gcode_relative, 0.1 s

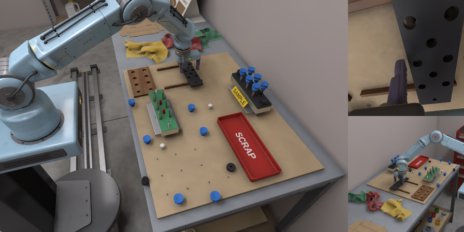R 641 237 43, 0 0 -100, 100 1 0, 69. Base. Camera 368 -617 683, 18 66 -73, 96 -27 -2

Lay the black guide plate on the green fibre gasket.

G91 G1 X0.6 Y-0.1 Z-1.4
